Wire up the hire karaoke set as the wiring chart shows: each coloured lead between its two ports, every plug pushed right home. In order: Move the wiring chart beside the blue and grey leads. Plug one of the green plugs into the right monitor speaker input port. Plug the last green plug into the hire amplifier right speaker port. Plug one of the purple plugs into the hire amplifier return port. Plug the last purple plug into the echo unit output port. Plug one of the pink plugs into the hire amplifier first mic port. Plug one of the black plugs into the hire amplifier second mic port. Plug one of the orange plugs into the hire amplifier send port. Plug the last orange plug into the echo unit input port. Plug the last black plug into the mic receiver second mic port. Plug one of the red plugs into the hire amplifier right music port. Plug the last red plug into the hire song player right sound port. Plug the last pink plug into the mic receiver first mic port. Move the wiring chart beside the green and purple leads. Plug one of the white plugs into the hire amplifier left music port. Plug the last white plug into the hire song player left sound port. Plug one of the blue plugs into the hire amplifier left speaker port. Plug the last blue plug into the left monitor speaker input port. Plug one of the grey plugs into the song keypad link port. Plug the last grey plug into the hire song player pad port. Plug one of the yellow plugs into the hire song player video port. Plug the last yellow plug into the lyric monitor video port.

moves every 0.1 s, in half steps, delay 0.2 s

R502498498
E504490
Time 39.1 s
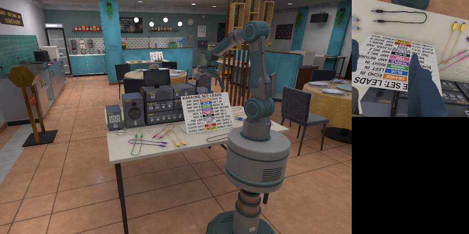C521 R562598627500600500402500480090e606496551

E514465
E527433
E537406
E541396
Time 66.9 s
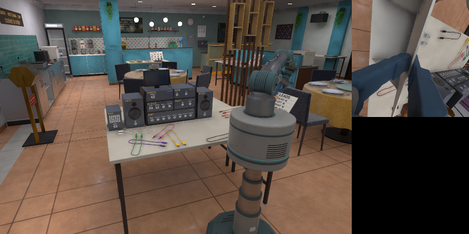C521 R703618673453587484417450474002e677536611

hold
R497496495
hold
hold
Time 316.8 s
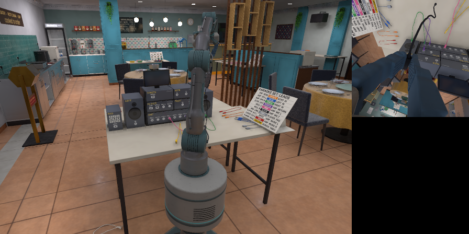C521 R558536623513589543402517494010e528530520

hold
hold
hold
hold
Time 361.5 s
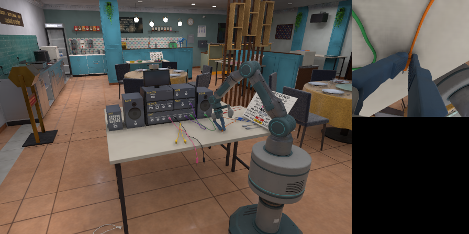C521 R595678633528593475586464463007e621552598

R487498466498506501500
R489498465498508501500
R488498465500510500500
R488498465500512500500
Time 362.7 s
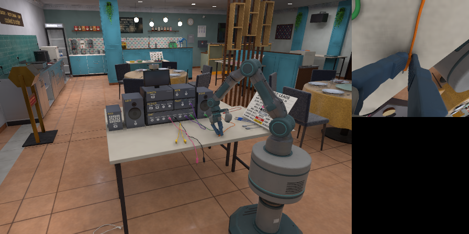C521 R585678612522592469575463444007e618548589

R486500466501518501500
R483498471499520501500
R484498473499522502500
R483498473499522502500
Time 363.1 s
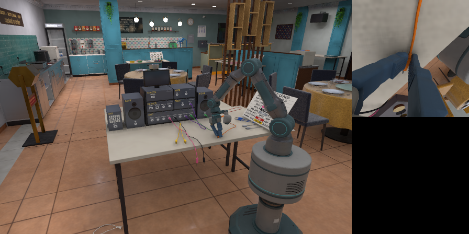C521 R582678605518593467567464435007e618547586

R482498470500522500500
R481498471500522500500
R482498472499522502500
R483498472499524502500
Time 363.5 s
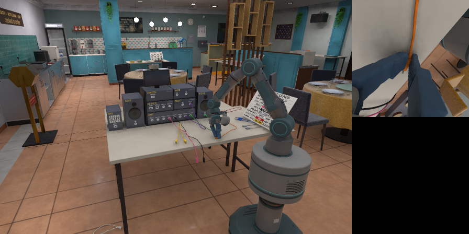C521 R578678599513592464555463425007e618546584

R484498474499524502500
R482500477499520502500
R484498481500516500500
R489498483500512500500
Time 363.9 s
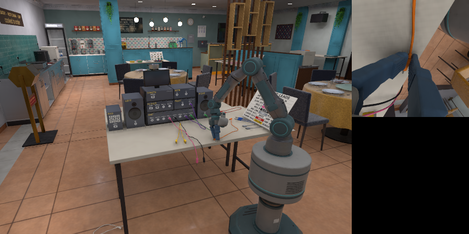C521 R574678594506592462542464417007e618545582

R494498487499508502500
R500498492499504502500
hold
hold
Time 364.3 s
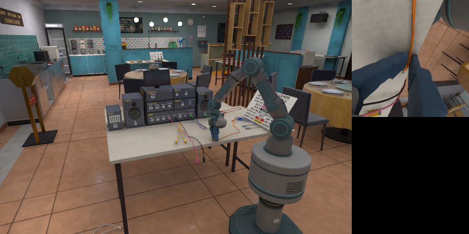C521 R571678591503592462536463414007e618545581

hold
R504498495500504500500
R505496491500506500500
R506496487
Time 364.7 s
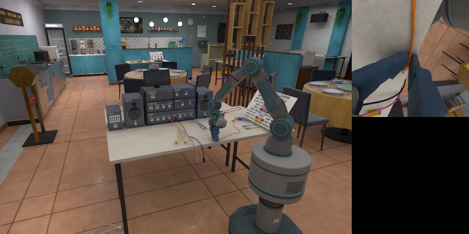C521 R571678591503592462535463414007e618544581

R506498485503502503500
R506500485507500504500
R506498487511500505500
R504498493519500507500
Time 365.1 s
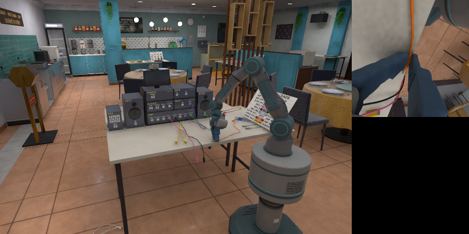C521 R572678588501593463533465412007e620543579

R501500498524502511505
R500498500523502515500
R500498500520504518500
R500500500518504522500
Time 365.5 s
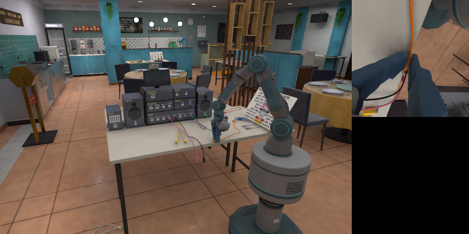C521 R572678587495597476535479408007e623540574

R500502500518502523500
R500502500517500520500
R501502498514500515500
R501502498507500509500
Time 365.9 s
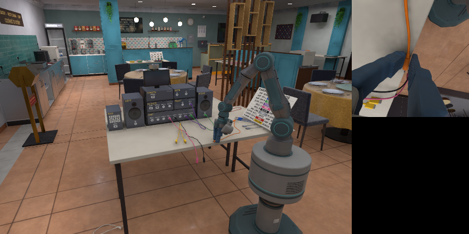C521 R572679588480597489535497406012e629536569

R501500498503500503500
hold
R503498499
hold
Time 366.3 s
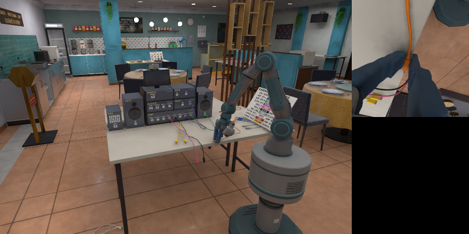C521 R572679588474596494535504406012e631535567

hold
hold
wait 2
R502498501
hold
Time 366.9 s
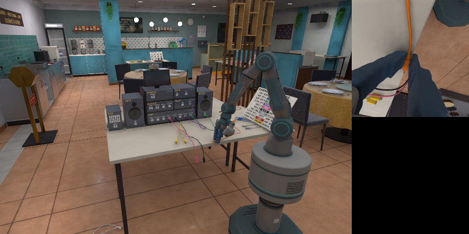C521 R572679588474596494535504406012e631535567

hold
R502498501500500500494
R502498501500500500494
R502498501500500500494
R502498501502500501495
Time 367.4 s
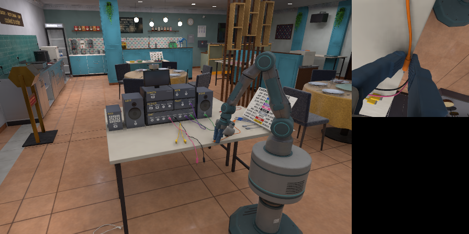C521 R572680588474596494535503406012e631536567

R502498501502500501495
R502496501502500501495
hold
hold
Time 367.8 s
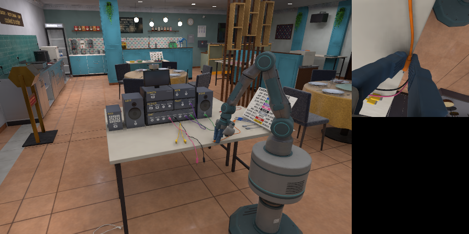C521 R572680588474596494535503406009e631536567

R500480500
R501462503500500500500
R505446515500500500500
R511442528498500499500
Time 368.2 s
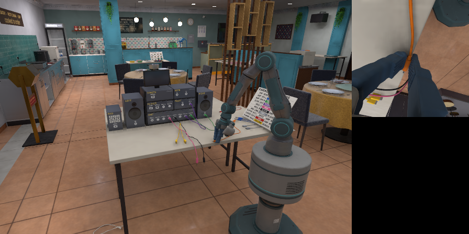C521 R572678588474596494535503406009e632535567

R511440537497502497500
R512442541495504496500
R510446547
R508448548497502497500
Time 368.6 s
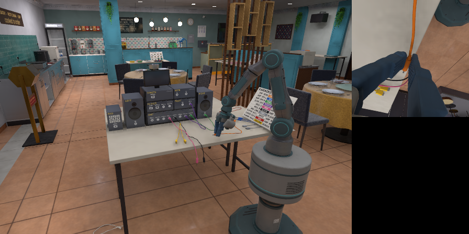C521 R573667593475597493534502406009e641532564

R511446548497504497500
R513446547497504497500
R517444544498506499500
R519444540500508500500
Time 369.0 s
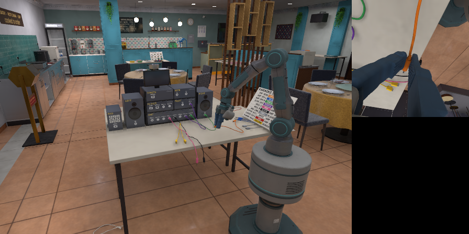C521 R575656603477597490532498405009e645531563

R522442538500510500500
R521440537502512501500
R518440540502512501500
R516440543502512500500
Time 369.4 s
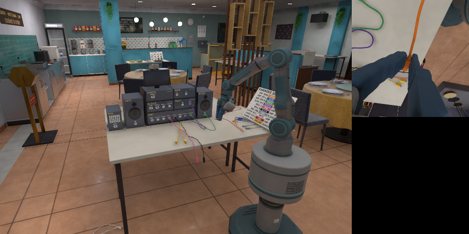C521 R579644612476597491527497404009e650530562

R518442541502512500500
R521444539502512500500
R522442538502512500500
R520440542502512502500
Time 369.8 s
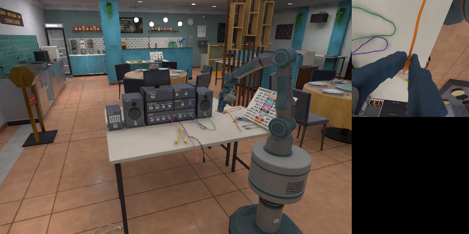C521 R582632621475597494518498402009e654530559

R519440543502512502500
R520442540502514500500
R518440540502514500500
R519436541502512500500
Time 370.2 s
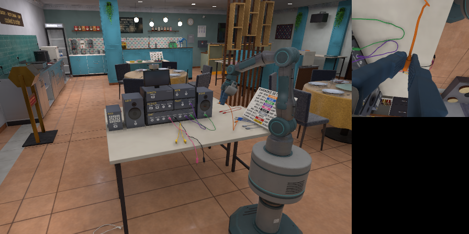C521 R586620630473596497509499400009e656529558

R520438541502512502500
R521442538502514502500
R522442536504516502500
R521440537506518502500
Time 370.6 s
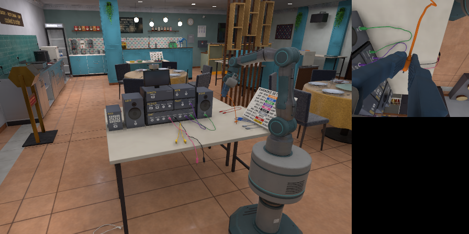C521 R590607639472596500500500400009e657529559

R518438539508520504500
R515438541508520503500
R515438541508520503500
R514440542508522503500
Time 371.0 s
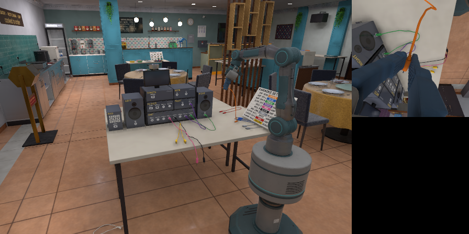C521 R594595647471595507487503401009e657529559

R516438544509522503500
R518436545509520504500
R517436543509520504500
R515436537509520504500
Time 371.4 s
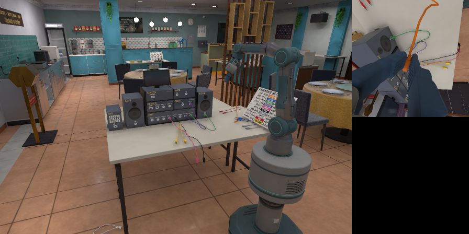C521 R597583657471594517471508405009e657529561

R511434530509520501500
R510430524507520502500
R507428514507520502500
R505428507505520502500
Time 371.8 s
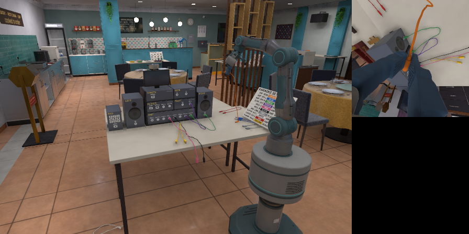C521 R600569665472592527458513410009e656530564

R503426501505520502500
R502428499505520502500
R502434499505516502500
R503442498504514502500
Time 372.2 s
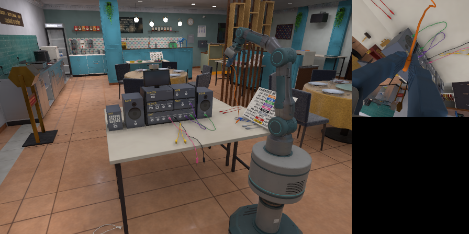C521 R601554667475591534445516418009e655530566

R504456500503512501500
R504468500503508501500
R502482499
hold
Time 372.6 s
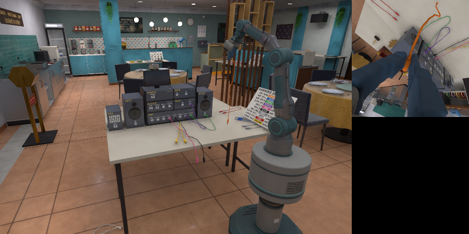C521 R601543668478589539436517425009e653531569

R501498497500500500500
hold
hold
hold
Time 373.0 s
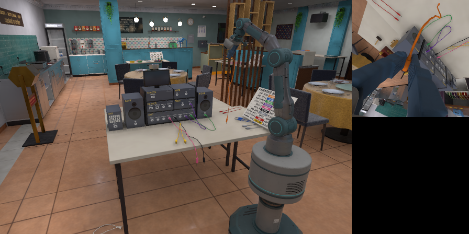C521 R601541668479589540435518426009e652531570

hold
hold
hold
hold
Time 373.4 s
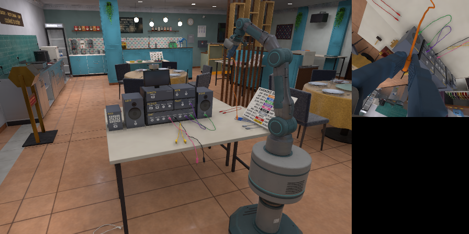C521 R601541668479589540435518426009e652531570

hold
R497496485500502500500
R489496469498504501500
R480496453497506499500
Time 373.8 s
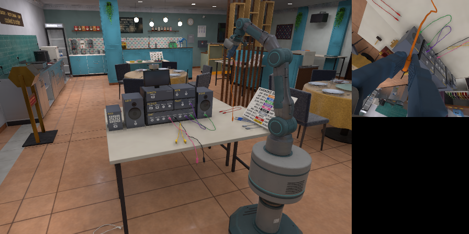C521 R601541668479589540435518426009e652531570

R475496444497506500500
R473496443497506500500
R475494444497508500500
R473494442497508500500
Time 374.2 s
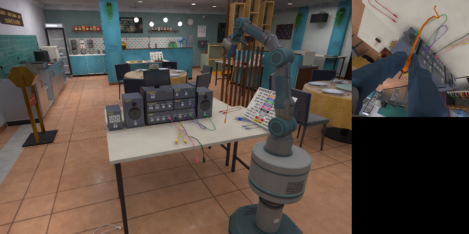C521 R597540660480590540432517429009e653530565

R472494440497506500500
R473496439497506500500
R474498441497508500500
R473500442497508500500
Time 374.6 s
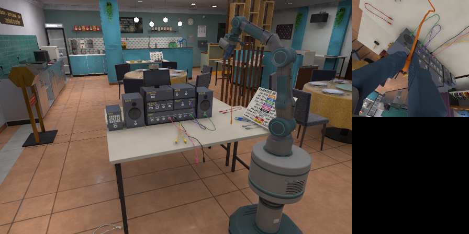C521 R591540648483590540428516432009e654530560

R470500438496506501500
R471498437496506501500
R471496436497508500500
R472498438497508500500
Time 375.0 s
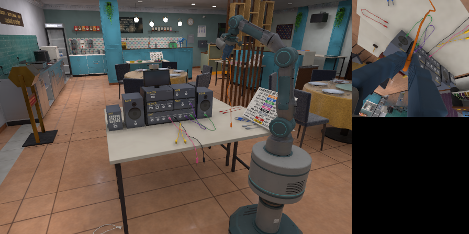C521 R585540635486591539424516436009e655529556

R472500440497506500500
R471502440496506502500
R472504439496508502500
R472506438494510500500
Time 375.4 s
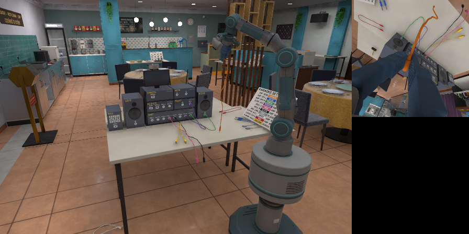C521 R578540623488591539421515441009e654529554

R472508437494510500500
R474508440494510501500
R477510444496510499500
R476510445496508499500
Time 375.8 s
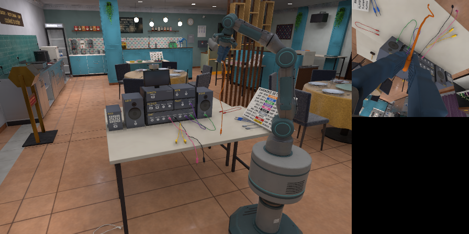C521 R571542610490592537417513446009e652529554

R474510443494508501500
R476512443494510501500
R479518448494510501500
R483530459494508501500
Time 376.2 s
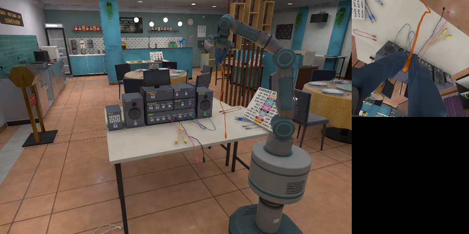C521 R565544598493593535413512451009e649530553

R489540472495508501500
R496550486495506501500
R498558495495506502500
R499560497496506503500
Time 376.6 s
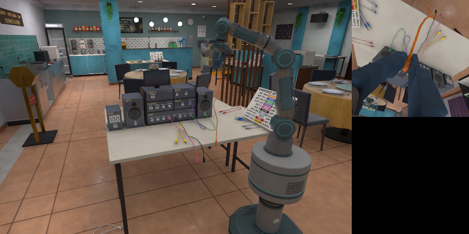C521 R561551590495595532410510457009e648530552

R498560499496506503500
R498558499496506503500
R496558505496506503500
R492558512497504503500
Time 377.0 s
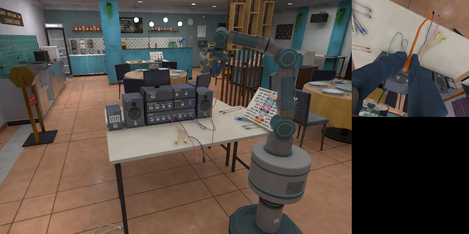C521 R560564590495595530408508461009e652529551

R487556520498504504500
R485550530498502504500
R484546534498502504500
R484544539
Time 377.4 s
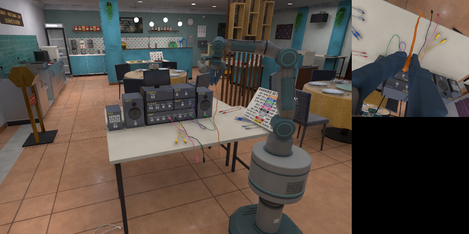C521 R558577592495596528407505464009e652529552

R484544541501502503500
R484544541501502503500
R484544537499502504500
R485544535
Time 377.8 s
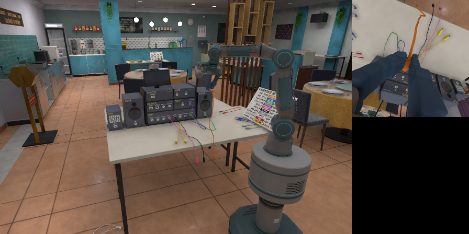C521 R554587601494596527406503466009e648530554

R483546534
R482544536501502503500
R482542538500502504500
R481542540
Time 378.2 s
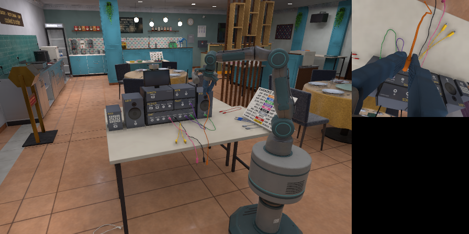C521 R550597609493596526406502466009e642531557

R480544539
R480544538
R479542535
R479540537
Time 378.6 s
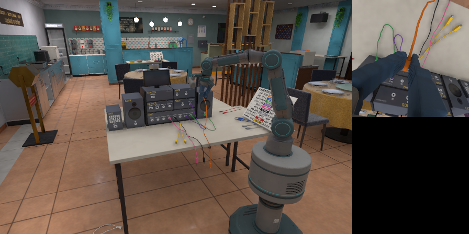C521 R545607617492596525406500467009e636533561

R477540541
R478540539
R479540535
R479538535
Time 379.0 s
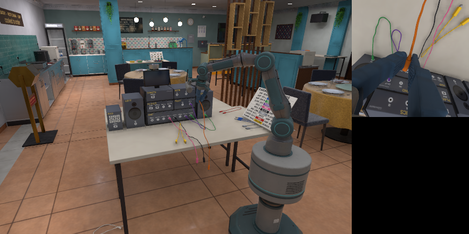C521 R540617626492596525406500467009e628536567

R479540535
R478542539
R477542541
R479542541
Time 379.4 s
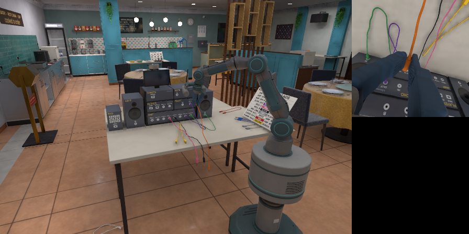C521 R535626634492596525406500467009e621541572

R481538536
R491522520
R498506506
hold
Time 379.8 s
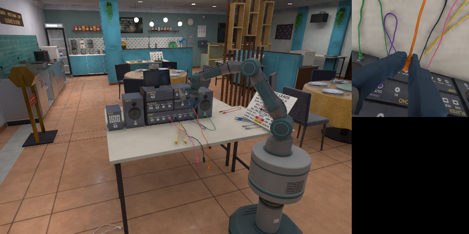C521 R530635642492596525406500467009e614546579

hold
hold
R492516516
R481534531
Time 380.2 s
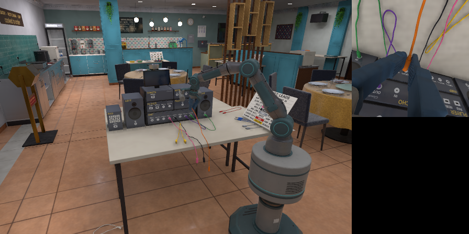C521 R529636643491596526406500467009e613547579

R475548540
R479546537
R484544535
R483544536
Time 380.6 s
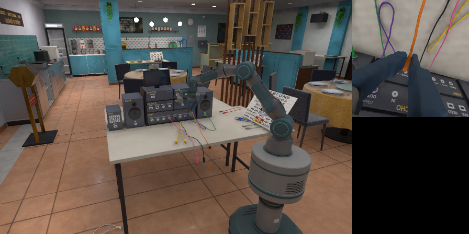C521 R526643649492596525406500467009e608552584

R480546538
R479550537
R480548538
R482546540
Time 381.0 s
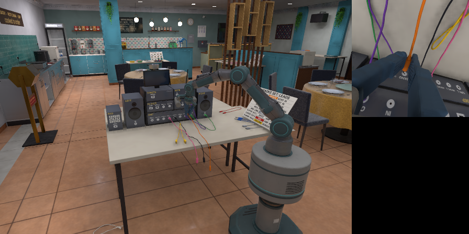C521 R522653657492596525406500467009e602560590

R483542543
R485540543
R486530540
R486520533
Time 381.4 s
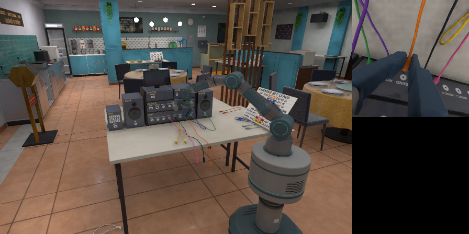C521 R517664666492596525406500467009e596570597

R489510526
R491504520
R496498511
hold
